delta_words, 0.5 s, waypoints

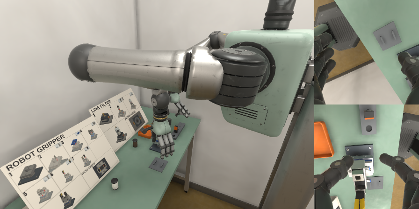R 98 522 969, 3 100 -2, 90 -3 -44, 40, tips 0 -30 145, 23 101 131, 0 28 147, -23 102 129. L 13 510 629, 0 100 0, -49 0 87, 99, tips 0 59 145, 23 -58 147, 0 -58 147, -23 -58 147. Base. Camera 714, 0 43 90, 100 0 0

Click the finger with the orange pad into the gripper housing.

R right 41 down 88 away 50 tipaway 0 open 1t500501500i500502498m500499500r500500500 L right 0 open 1t500500500i500500500m500500500r500500500 B500500500
